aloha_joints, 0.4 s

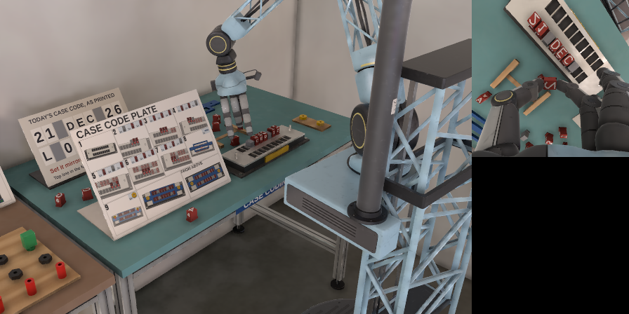R joints 30 32 45 114 -36 57 -105, 608 14 109, -12 -16 -98, -78 63 0, 19, tips 0 -23 175, 30 95 176, 0 19 178, -30 97 176. Torso joints 447. Base. Camera -608 1047 830, 67 -56 -48, -64 -77 0
[0.521, 0.565, 0.782, 1.992, -0.628, 0.998, -1.835, 0.12, 0.000, -0.023, 0.175, 0.030, 0.095, 0.176, 0.000, 0.019, 0.178, -0.030, 0.097, 0.176, 0.447, 0.000, 0.000, 0.000]

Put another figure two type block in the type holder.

[0.592, 0.481, 0.930, 2.200, -0.788, 0.885, -2.241, 0.02, 0.000, -0.014, 0.172, 0.030, 0.095, 0.176, 0.000, 0.005, 0.173, -0.030, 0.096, 0.176, 0.447, 0.000, 0.000, 0.000]
